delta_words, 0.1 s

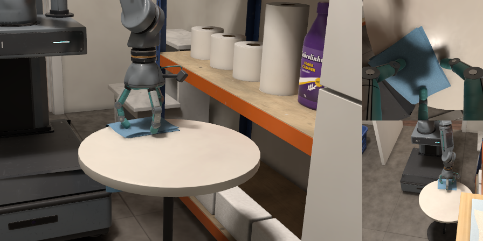R -75 413 1188, 3 100 -6, -51 -3 -86, 72, tips 0 -44 146, 39 23 147, -37 23 146. Camera 896, 1 32 95, 100 -3 0

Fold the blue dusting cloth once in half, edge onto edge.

R right 3 down 3 near 7 tipnear 1 tipright 1 open 2t500499500i500500500m498500501
